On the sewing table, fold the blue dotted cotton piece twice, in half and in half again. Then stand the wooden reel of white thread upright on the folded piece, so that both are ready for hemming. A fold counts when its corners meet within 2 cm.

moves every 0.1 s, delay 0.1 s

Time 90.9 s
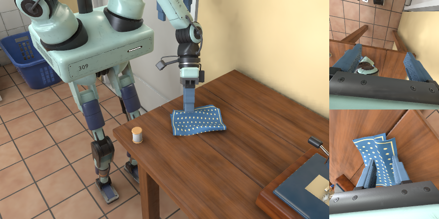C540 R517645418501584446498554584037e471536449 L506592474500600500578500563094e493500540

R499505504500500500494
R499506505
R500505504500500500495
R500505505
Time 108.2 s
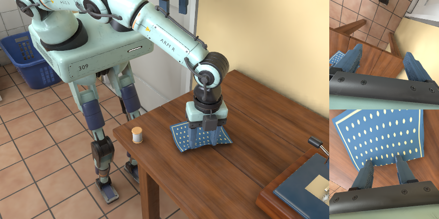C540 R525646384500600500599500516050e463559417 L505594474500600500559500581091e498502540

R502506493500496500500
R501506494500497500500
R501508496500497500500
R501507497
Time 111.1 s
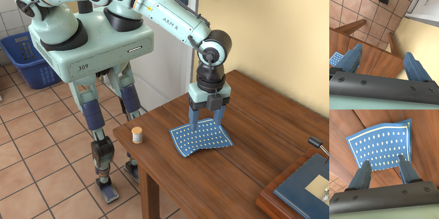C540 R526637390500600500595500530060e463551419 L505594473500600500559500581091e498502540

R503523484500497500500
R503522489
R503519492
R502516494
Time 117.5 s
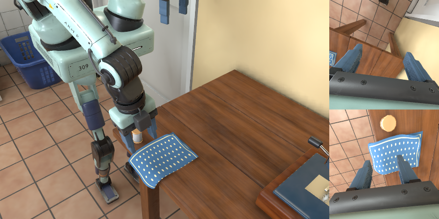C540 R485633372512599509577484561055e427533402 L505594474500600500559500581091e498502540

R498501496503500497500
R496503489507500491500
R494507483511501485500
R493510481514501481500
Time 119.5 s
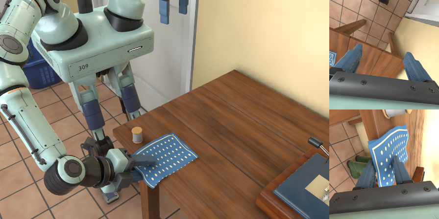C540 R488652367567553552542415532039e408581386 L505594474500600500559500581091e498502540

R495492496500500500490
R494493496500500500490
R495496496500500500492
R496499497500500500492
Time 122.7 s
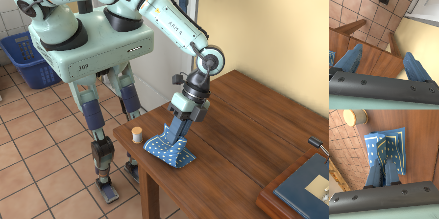C540 R505640379464589472571545554013e467551425 L505594474500600500559500581091e498502540

R502505502495500506500
R503510503491500512500
R505513504489500515500
R505513503489500515500
R504512502491500512500
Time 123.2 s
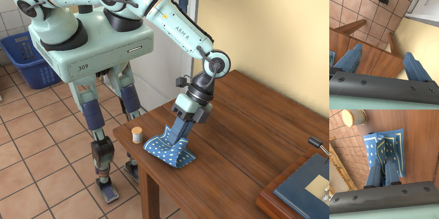C540 R505642380456583466566555551013e471558428 L505594474500600500559500581091e498502540

R502511502492499510500
hold
hold
hold
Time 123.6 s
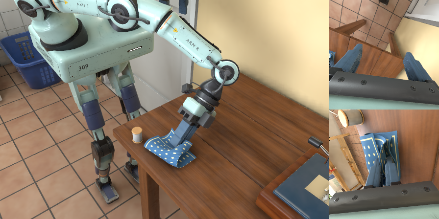C540 R506646381447574459559567545013e475571433 L505594474500600500559500581091e498502540

hold
R499500499501500499500
R498494498505501494500
R496487496509501488500
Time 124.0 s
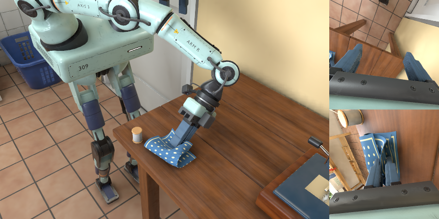C540 R506646381447574458558568545013e476571433 L505594474500600500559500581091e498502540

R494483495513501483500
R493484495514500481500
R492487495515500481500
R491489495515500481500
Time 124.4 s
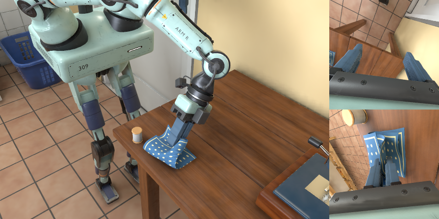C540 R504641379460586469569550552013e470556427 L505594474500600500559500581091e498502540

R490490493515500481500
R488491492515500481500
R487494490515500481500
R486496490514500480500
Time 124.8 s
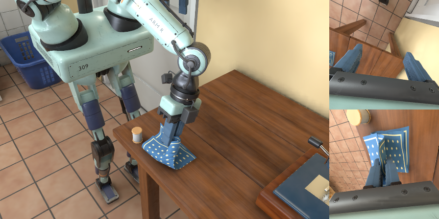C540 R501638377479597484577526559013e459544419 L505594474500600500559500581091e498502540

R487499490514500480500
R487500490514500480500
R487502490515500481500
R487503490515500481500
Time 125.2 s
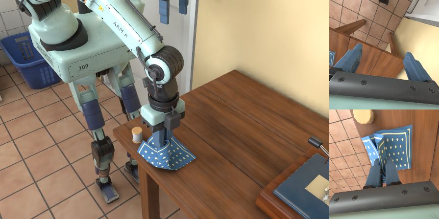C540 R497638374501600500579499561013e445539409 L505594474500600500559500581091e498502540

R488503490515500481500
R489503491515500480500
R489505492515500480500
R490506492515500480500
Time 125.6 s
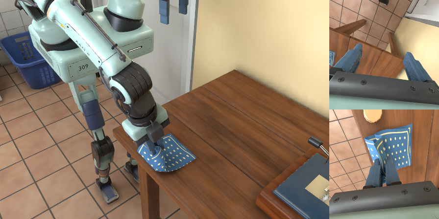C540 R493639371522596517576473559013e431541399 L505594474500600500559500581091e498502540

R490508493514500481500
R492508493514500482500
R494506495510500487500
R497504497506500492500
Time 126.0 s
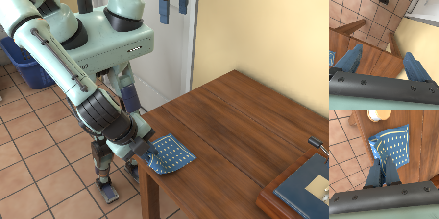C540 R490641369538587530569451553014e419549392 L505594474500600500559500581091e498502540

hold
hold
hold
hold
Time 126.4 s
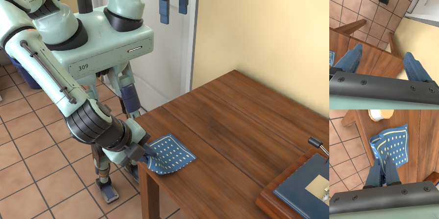C540 R490642368544583534565444551014e416553390 L505594474500600500559500581091e498502540

R500492500498500503500
R501485501496500505500
R504479503494500507500
R506481504494501508500
R505487504495500507500
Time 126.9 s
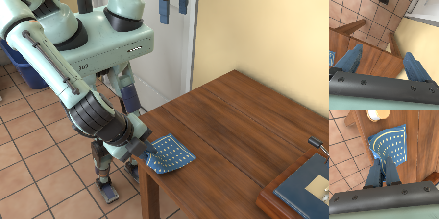C540 R490638368541585532568448552014e417549392 L505594474500600500559500581091e498502540

hold
hold
R500500500500500500500
hold
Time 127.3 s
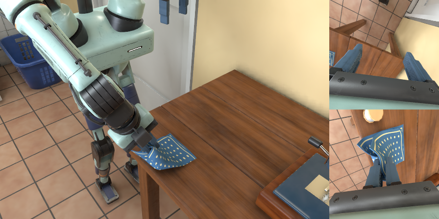C540 R491635369536589528571455554014e420545394 L505594474500600500559500581091e498502540

hold
hold
R496501497504500494500
R492502494508500489500e476520487
R488503491512500484500
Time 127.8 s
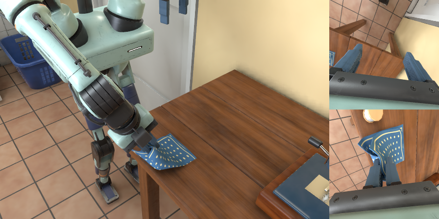C540 R491635369536589528570454554014e420545394 L505594474500600500559500581091e498502540

R488504491514500482500
R489505491514500482500
R490506492514500481500
R491508493514500481500
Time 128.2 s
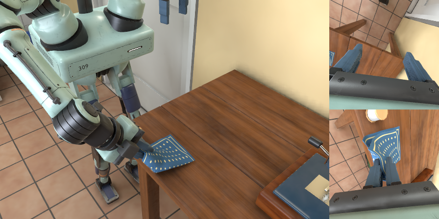C540 R488636367551576540560435546014e410555388 L505594473500600500559500581091e498501540

R491509493513501482500
R494507495510501487500
hold
hold
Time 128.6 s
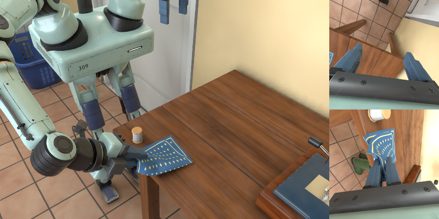C540 R485639365564560549547420536014e405569386 L505594474500600500559500581091e498502540

hold
hold
R498507499502501496500
R497512499505502493500
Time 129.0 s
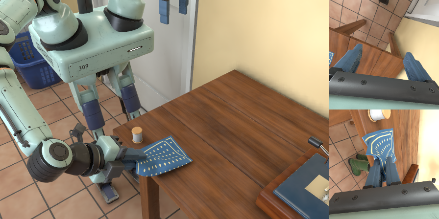C540 R485639364566556550544417534014e404571386 L505594474500600500559500581091e498501540

R497517499507503490500
R499517500508503489500
R500516501507504489500
R501515502507504491500
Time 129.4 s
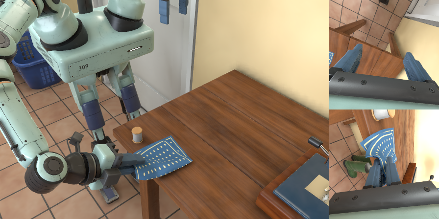C540 R484643364571548552539412528014e403579386 L505594474500600500559500581091e498502540

R501513502505503492500
R503510502504502494500
R505507503
R507504504
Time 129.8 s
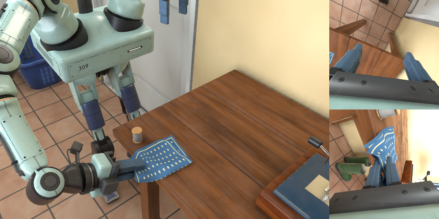C540 R484648364578536552530407520014e402588387 L505594474500600500559500581091e498502540

R505503504
hold
R501500501
hold
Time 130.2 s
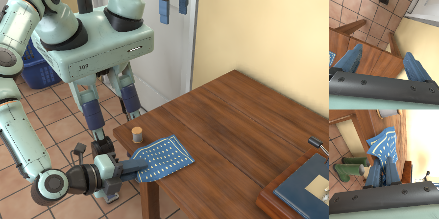C540 R486649366578534552528406519014e403589387 L505594474500600500559500581091e498501540

hold
R502500501498496503528
R502501501496493507540
R496502495492493512535
R487503489489496515507
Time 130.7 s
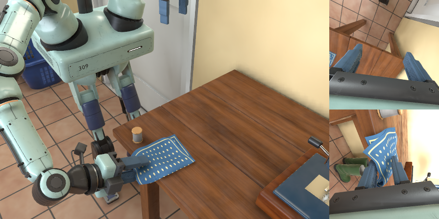C540 R486649366576537554530407522049e405588387 L505594474500600500559500581091e498502540

R485498488487499517500
R487490491486500519500
R493481495485500520500
R495475497484500521500
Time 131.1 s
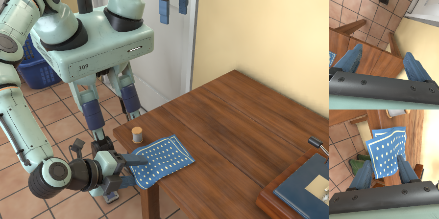C540 R483649363566556550544417534056e406578386 L505594473500600500559500581091e498502540

R497475499484500521500
R498476502484500521500
R501479506484500521500
R503480510484500521500
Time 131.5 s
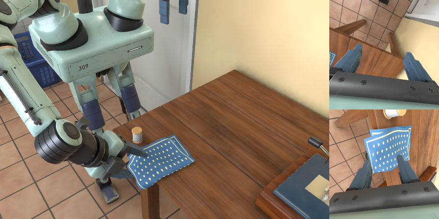C540 R481641362550577538562437547056e408558388 L505594474500600500559500581091e498501540

R505482515484500521500
R507483518484500521500
R509485522485500521500
R510486523485500520500
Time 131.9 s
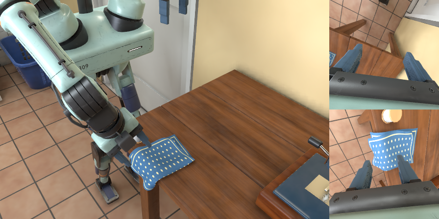C540 R483635366531592523573462556056e417541395 L505594474500600500559500581091e498501540

R508490517489500515500
hold
R501499503
hold
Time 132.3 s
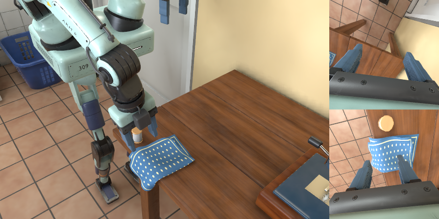C540 R485631372513599510578484560056e427532403 L506594474500600500559500581091e498501540

hold
R500500500
hold
hold
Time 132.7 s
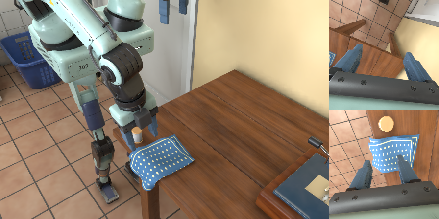C540 R485631372513599509579484560056e427532403 L505594474500600500559500581091e498502540

R516504514498502503497
R531509528497505506500
R543514539495507508497
R542516538494508509494
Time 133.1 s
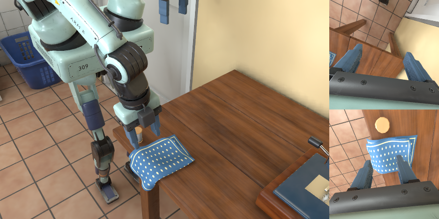C540 R489632375511599508580487559053e431532404 L505594473500600500559500581091e498501540

R534517531494508509500
R525518523494508509500
R515520515495507507500
R509521508496505505500
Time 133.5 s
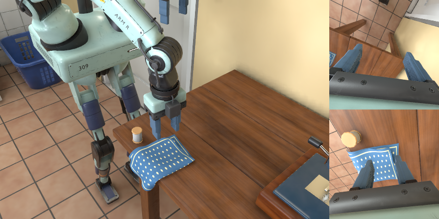C540 R500638386501600501586499552047e446534412 L505594474500600500559500581091e498501540

R503522503498503503500
R501520501
R500518500
R500515500
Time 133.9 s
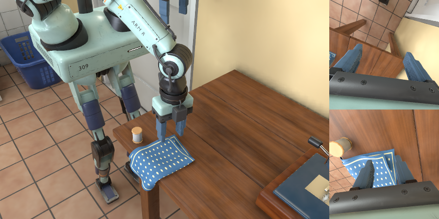C540 R503644388496600498588504548047e452539414 L505594474500600500559500581091e498502540

R500512500
R500508500
R500505500
R500502500500500500495
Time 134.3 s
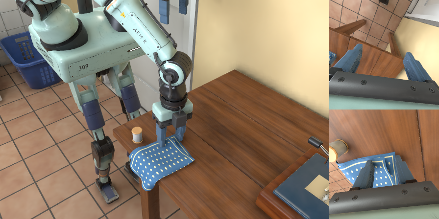C540 R503649388496600498588504547047e453541414 L505594474500600500559500581091e498502540

hold
R501501501499500501495
R502501501
R503501502499500501495
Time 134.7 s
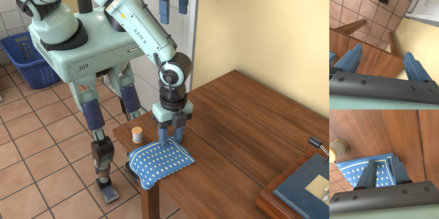C540 R503649388496600498588504547037e454542414 L505594474500600500559500581091e498501540

R504501502
R503501502500500501496
R504501502
R503501502499500501500e502504500
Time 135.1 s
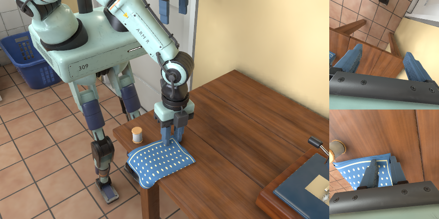C540 R504649389495600497588506547028e455542415 L505594474500600500559500581091e498501540

R503501502499500501500
hold
hold
hold
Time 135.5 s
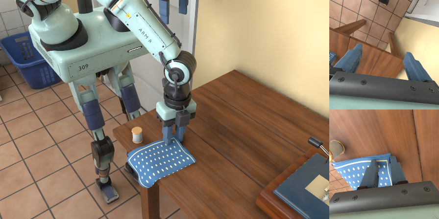C540 R504649389494600496588507547028e455543415 L505594474500600500559500581091e498502540

R501501500500500501497
R501501501
hold
R501500501
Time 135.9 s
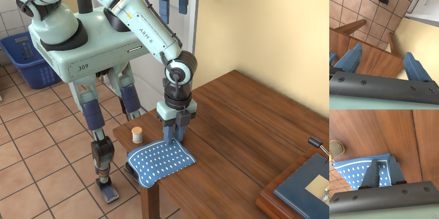C540 R505649389493600496588508547025e455543415 L505594474500600500559500581091e498502540

R501494500
R501487500500500500506
R499482495500500499500
R497483489501500498511
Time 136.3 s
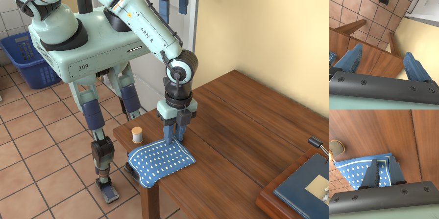C540 R505648389493600496588508547030e455542415 L505594474500600500559500581091e498502540

R492486471502499497500
R489490454503499496509
R489493445503499495500
R493497446502499495500
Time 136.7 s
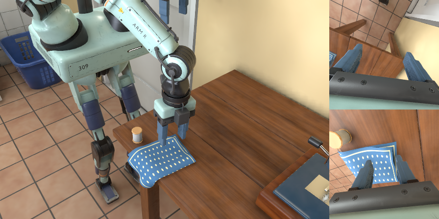C540 R503643383496600498588505548050e451541412 L505594474500600500559500581091e498502540

R500504458
R506511469
R507516481
R506517488
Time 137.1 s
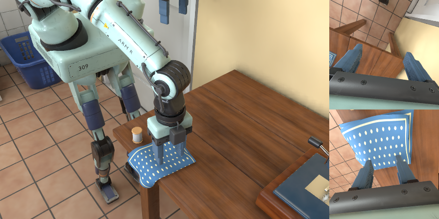C540 R502643367500600500587500549050e448549406 L505594474500600500559500581091e498502540

R504516493500500500500
R502514497
R501510499
hold
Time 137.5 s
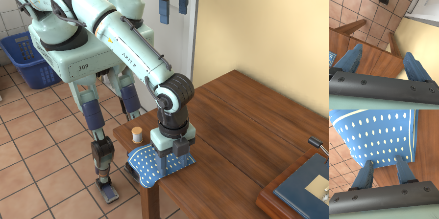C540 R504648364500600500587500549050e450556405 L505594474500600500559500581091e498502540

R503502501500497500500
R505502503500494500500
R507502505500491500500
R508502506500490500500
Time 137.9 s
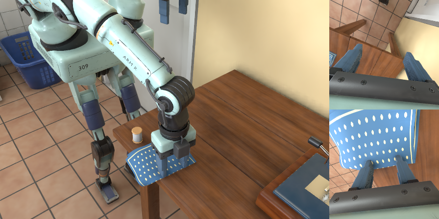C540 R504649364500600500586500551050e451557405 L505594474500600500559500581091e498502540

R508502507500490500500
R508502506500490500500
R506502505
R504500503
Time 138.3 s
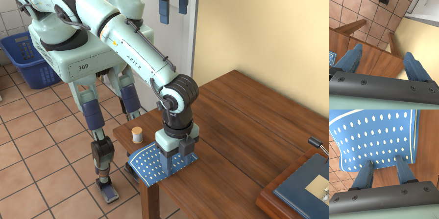C540 R507649366500600500580500560050e452558405 L505594474500600500559500581091e498502540

R502493502500498500500
R501485501
R499478501501499499500
R496476501502500498503
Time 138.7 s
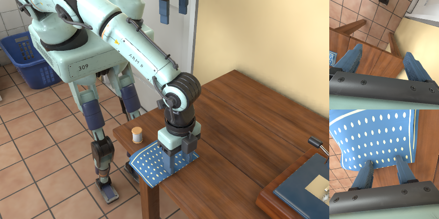C540 R508648367500600500578500563050e452557406 L505594474500600500559500581091e498502540

R489477503503500496500
R481478504504500495500
R470480507505500494500
R461481509505500494500
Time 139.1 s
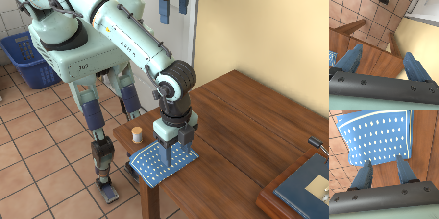C540 R505640367504600503578496563053e447550405 L505594474500600500559500581091e498502540

R451483511505500494500
R447484511505500494503
R459489509
hold
